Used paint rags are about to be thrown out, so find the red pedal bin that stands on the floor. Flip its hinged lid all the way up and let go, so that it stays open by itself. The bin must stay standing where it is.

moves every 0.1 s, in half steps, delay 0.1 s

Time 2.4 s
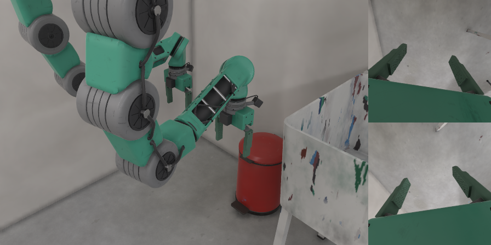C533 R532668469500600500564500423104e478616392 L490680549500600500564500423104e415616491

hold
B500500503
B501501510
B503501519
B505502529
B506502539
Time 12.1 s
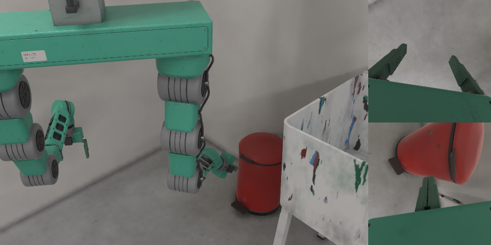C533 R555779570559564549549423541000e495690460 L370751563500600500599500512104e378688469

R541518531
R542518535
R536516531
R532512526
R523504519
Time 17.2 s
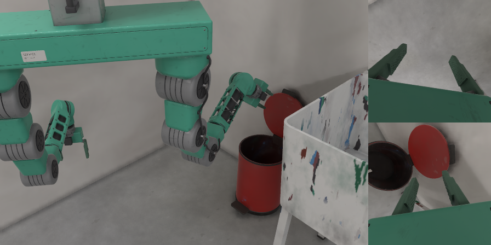C533 R588703597559564549549423541061e508682484 L369751563500600500599500512104e378688469

R497496497500500500534
hold
hold
hold
hold
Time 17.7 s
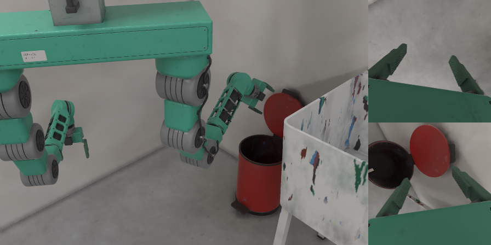C533 R587703596559564549549423541104e506683483 L370751563500600500599500512104e378688469

hold
hold
hold
hold
hold
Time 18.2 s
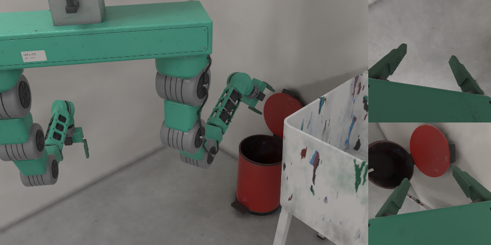C533 R587703596559564549549423541104e506683483 L370751563500600500599500512104e378688469

hold
hold
hold
hold
hold
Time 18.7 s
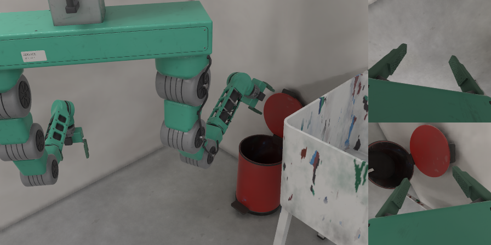C533 R587703596559564549549423541104e506683483 L370751563500600500599500512104e378688469

done
